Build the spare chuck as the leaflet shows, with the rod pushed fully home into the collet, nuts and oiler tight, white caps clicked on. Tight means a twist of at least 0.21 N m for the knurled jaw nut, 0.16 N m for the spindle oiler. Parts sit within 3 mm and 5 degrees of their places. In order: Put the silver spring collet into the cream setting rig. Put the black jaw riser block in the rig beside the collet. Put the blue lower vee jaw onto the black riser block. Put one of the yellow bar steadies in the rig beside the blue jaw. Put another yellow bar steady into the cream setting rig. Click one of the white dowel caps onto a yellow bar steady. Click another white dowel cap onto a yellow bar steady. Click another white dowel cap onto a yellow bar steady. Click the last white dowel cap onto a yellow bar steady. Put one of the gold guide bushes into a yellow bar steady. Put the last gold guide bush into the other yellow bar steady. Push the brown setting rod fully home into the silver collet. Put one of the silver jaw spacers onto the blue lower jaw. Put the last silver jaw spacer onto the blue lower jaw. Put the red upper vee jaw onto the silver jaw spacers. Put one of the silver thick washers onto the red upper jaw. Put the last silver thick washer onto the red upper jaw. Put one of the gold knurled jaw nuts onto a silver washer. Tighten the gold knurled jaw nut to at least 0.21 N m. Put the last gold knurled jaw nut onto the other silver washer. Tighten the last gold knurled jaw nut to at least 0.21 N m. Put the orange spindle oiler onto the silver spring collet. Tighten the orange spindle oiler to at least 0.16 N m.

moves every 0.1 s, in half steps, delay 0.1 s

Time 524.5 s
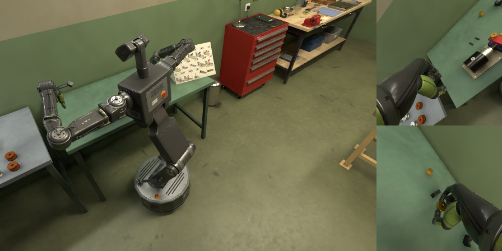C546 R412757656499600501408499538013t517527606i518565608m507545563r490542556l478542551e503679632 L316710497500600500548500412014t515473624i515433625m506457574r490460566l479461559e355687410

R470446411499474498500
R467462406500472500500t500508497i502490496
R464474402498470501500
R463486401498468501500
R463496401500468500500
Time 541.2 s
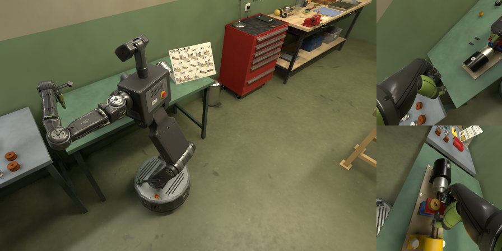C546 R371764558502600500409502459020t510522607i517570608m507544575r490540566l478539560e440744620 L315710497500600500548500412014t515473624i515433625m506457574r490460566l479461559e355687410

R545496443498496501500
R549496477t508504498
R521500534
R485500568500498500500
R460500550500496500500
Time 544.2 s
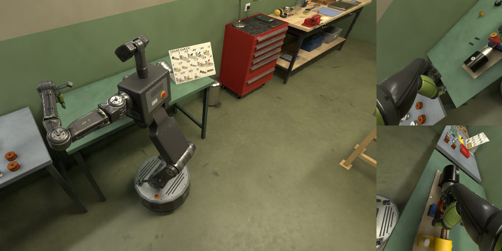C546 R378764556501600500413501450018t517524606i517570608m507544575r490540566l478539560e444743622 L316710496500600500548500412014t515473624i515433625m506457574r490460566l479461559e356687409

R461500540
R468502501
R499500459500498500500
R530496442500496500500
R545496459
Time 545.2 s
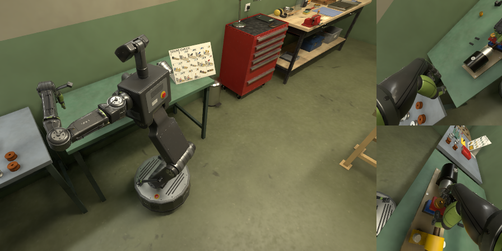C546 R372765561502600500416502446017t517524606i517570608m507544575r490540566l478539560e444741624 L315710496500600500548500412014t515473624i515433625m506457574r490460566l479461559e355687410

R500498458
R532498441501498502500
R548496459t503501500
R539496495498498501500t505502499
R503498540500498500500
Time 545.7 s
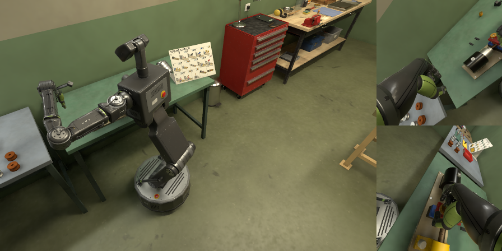C546 R379765555501600500417501444018t517524607i517570608m507544575r490540566l478539560e443743622 L316709496500600500548500412014t515473624i515433625m506457574r490460566l479461559e356687410

R471500560500496500500
R457500537t499500500
R468500501
R501498460500498500500
R536498443500496500500
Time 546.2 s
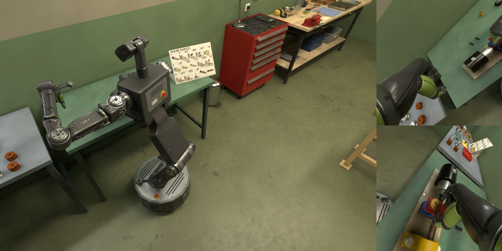C546 R372765558502600501418502442018t514523607i517570608m507544575r490540566l478539560e440741622 L315710497500600500548500412014t515473624i515433625m506457574r490460566l479461559e355687410

R549496461t503501500
R539496495498498501500t506502499
R503498540500498500500
R470500558t500500499
R455500534500498500500
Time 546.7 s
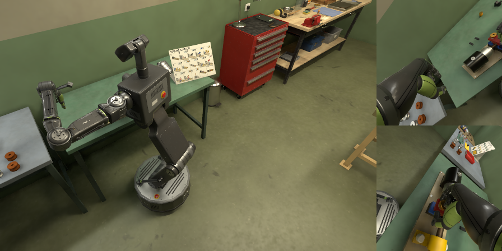C546 R376765559501600500420501439020t517524606i517573609m507544575r490540566l478539560e445740625 L316709495500600501548500412014t515473624i515433625m506457574r490460566l479461559e356687409

R465500500t499500500
R504500460500498500500
R537498445
R543496460500496500500t504501500
R531496481t507503500
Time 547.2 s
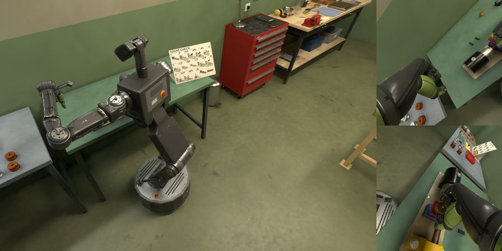C546 R376765553502600500422501438019t515523607i517570608m507544575r490540566l478539560e441742622 L315710497500600500548500412014t515473624i515433625m506457574r490460566l479461559e356687410

R502498515501498502500
R484498531
R487498524
hold
Rt500499500
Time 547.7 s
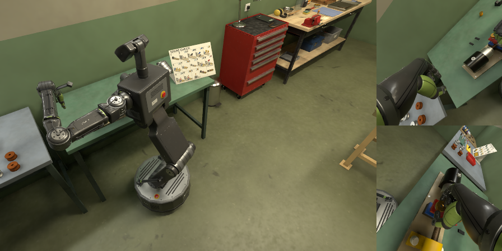C546 R375765557501600500422501437017t517524607i517570608m507544575r490540566l478539560e442741624 L315710497500600500548500412014t515473624i515433625m506457574r490460566l479461559e355687410

R503498498500498500500
hold
hold
hold
hold
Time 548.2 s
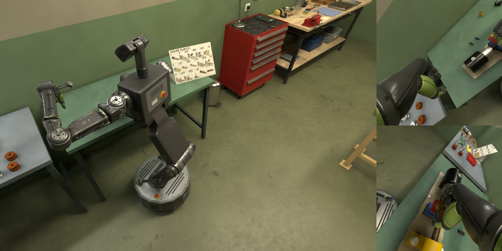C546 R375765557502600500423501436018t517523607i517570608m507544575r490540566l478539560e442741624 L315710496500600500548500412014t515473624i515433625m506457574r490460566l479461559e355687410

R504498502
R504498502
hold
hold
R501500502500502500500t500505500i500495500
hold
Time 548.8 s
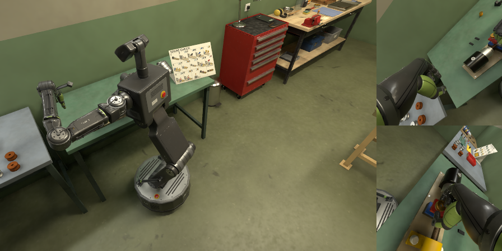C546 R375765557502600500423501437018t517524607i517569608m507544575r490540566l478539560e442741624 L315710496500600500548500412014t515473624i515433625m506457574r490460566l479461559e355687410

Ri500499500
Rt500502498i501497498m500500499
Rt501508496i502490495m500500497r500500498l501500498
R502500499498502501500t501514493i503484492r500500497
R503498501498516501500t501515494i503484492m500500497r500500497l501500497
R503496501500530500500t502517494i503484493m500500497r500500497
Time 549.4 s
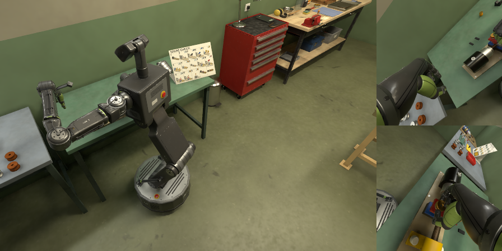C546 R375765557501600500421501439012t517527606i518565607m507544572r490540564l479539558e443741623 L315710496500600500548500412014t515473624i515433625m506457574r490460566l479461559e355687410

R501496502500534500500t502516494m500500497r500500497l501500498
R502498503500536500500m500500497r500500497l500500498
R502498503500538500500m500500497r500500497l500500498
R502498503500538500500
R502498503500536500500t505516493m500500497r500501497l500501498
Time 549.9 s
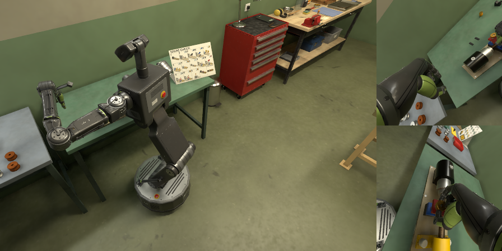C546 R375765557502600499405501468012t514528606i519565607m507544567r490540559l479539554e443746619 L315710496500600500548500412014t515473624i515433625m506457574r490460566l479461559e355687410

R504498502502534499500
R504498502502522499500
Rt506516493m500501498r499501499l500501498
hold
hold
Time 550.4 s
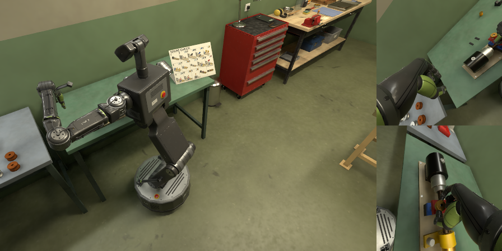C546 R375765557502600499401502487012t514528606i519565607m507545563r490541557l478541551e441748616 L315710496500600500548500412014t515473624i515433625m506457574r490460566l479461559e355687410

Rt505512495i500488495r500501499
R503498501t502504499i500495499r501500500
Rt500499500i501501500r500499500l500500501
Rt500497500i501503500
R503500501t499495499i500504499
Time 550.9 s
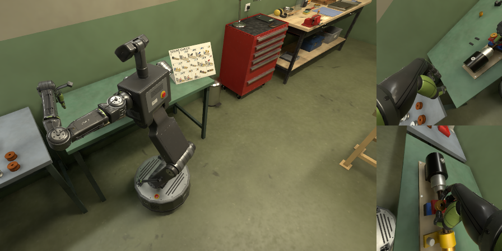C546 R375765558502600499401502487015t514526607i519568608m507545563r490541557l478541552e441748615 L316710496500600500548500412014t515473624i515433625m506457574r490460566l479461559e355687410

Rt501493501i499506500m500499505r500499502l501499503
Rt502495500i498505500m500498507r500499505l500499503
Rt503498500i498502500m500498508l501498505
Rm500500506r500500503
Rt501501500r500501504l501499504
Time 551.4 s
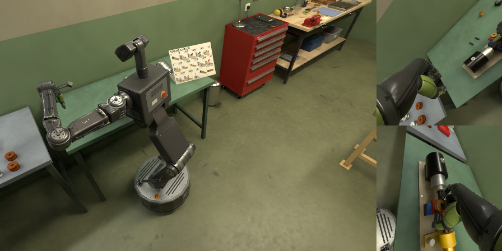C546 R375765558502600499401502487023t516520606i517573607m507543572r490540562l479539557e441749615 L315710496500600500548500412014t515473624i515433625m506457574r490460566l479461559e355687410

R503498501500498500500m500501502l500500502
R503498501500490500500r500501503l500500502
R503498501499480503500r500500502
R503498501499472503500
R503498501500468500500
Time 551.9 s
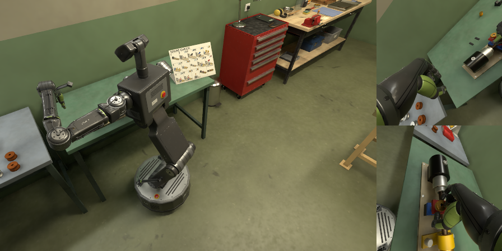C546 R375765557501600499404501474022t516521607i517573607m507544574r490540566l478539560e443747618 L315710496500600500548500412014t515473624i515433625m506457574r490460566l479461559e355687410

R503498501500468500500
R503498501500468500500
R502498499500466500500
R502498499498466501500
R503500501498472501500
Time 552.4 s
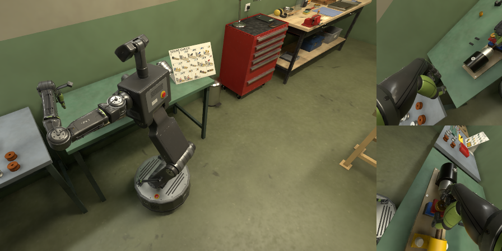C546 R375765557501600500417501445022t516521607i517573607m507544574r490540566l478539560e443742623 L315710496500600500548500412014t515473624i515433625m506457574r490460566l479461559e355687410

R503498501500480500500
R503498501500490500500
hold
hold
hold
R503498501500498500500t501505500i500495500
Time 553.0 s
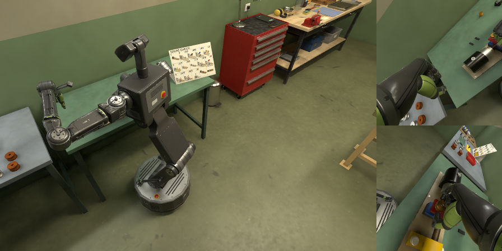C546 R375765557501600500422501437022t516521607i517573607m507544574r490540566l478539560e443741624 L315710496500600500548500412014t515473624i515433625m506457574r490460566l479461559e355687410

hold
Ri500495500
Ri500495500
Rt500497500i501495500
R503498501500504500500t500503498i501495498m500500499r500500499l500500499
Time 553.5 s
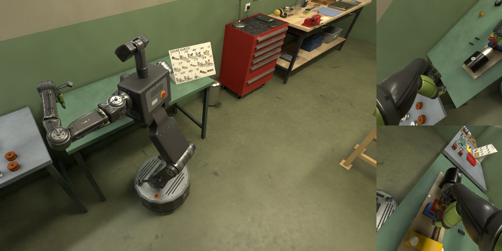C546 R375765557501600500422501437016t517524607i517566608m507544574r490540566l478539560e442740624 L315710496500600500548500412014t515473624i515433625m506457574r490460566l479461559e355687410

R504498502500516500500t501510496i502490495m500500497r500500497l501500497
R504498502500528500500t501516494i503486492
R504498502500534500500t501514495m500500497r500500497l501501497
R504496502500536500500t502516495i502484493m500500497r500500497l501501497
R504496502500538500500m500500497
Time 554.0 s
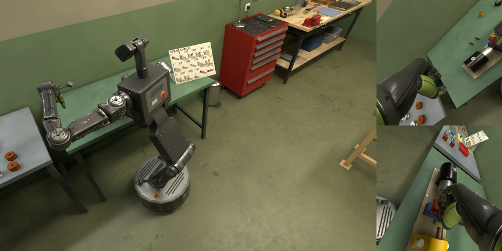C546 R375765557502600499410502457012t515528606i518566607m507544569r490540562l479540556e443744621 L315710496500600500548500412014t515473624i515433625m506457574r490460566l479461559e355687410

R502498503501538502500t504515494m500500497r500500497l500500498
R501498506501538502500m500500497l500500498
R502498508500534500500m500500497r500501497l500500498
R502498508500522500500
Rm500501498l500501499
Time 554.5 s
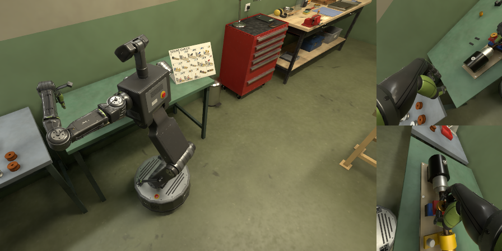C546 R375765556501600499401501485011t514528606i518565607m507544565r490541558l479540552e442748616 L315710496500600500548500412014t515473624i515433625m506457574r490460566l479461559e355687410

Rm500501498r499501499l500501499
hold
R504498502500500500500
Rt506515494r500501499l500501499
hold
R502498503
